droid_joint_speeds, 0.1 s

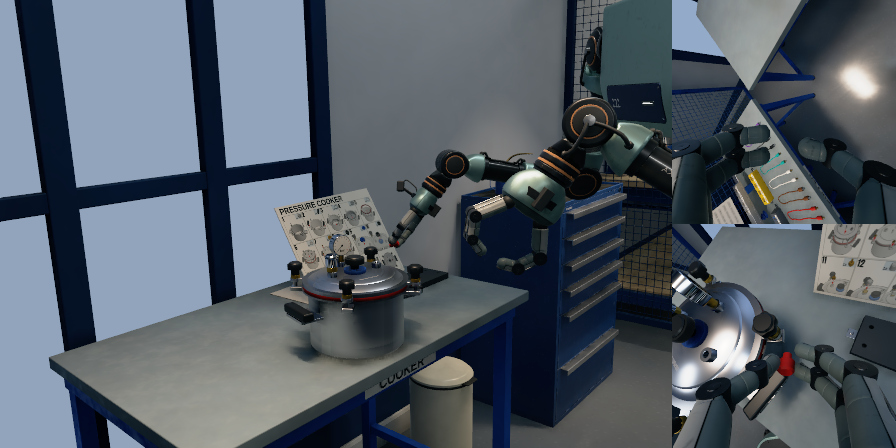R joints -1 25 105 27 -64 112, 554 -332 207, 61 9 -78, -18 -95 -24, 13, tips 0 -12 145, 12 19 146, -12 16 147. L joints -12 28 141 19 -90 21, 438 281 317, 58 0 -81, -81 0 -58, 25, tips 0 22 130, 12 -20 131, -12 -20 130. Torso joints 942. Base. Camera 598 1138 556, 7 -98 -20, -100 -6 -4

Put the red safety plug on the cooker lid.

[0.52, -0.15, -0.34, 0.27, -0.74, 0.56, 1.00, 0.000, 0.000, 0.000, 0.000, 0.000, 0.000, 0.000, 0.000, 0.000, 0.01, -0.04, 0.00, -0.02, -0.02, -0.03, 0.80, 0.000, 0.000, 0.000, 0.000, 0.000, 0.000, 0.000, 0.000, 0.000, 0.000, 0.000, 0.000, 0.00]
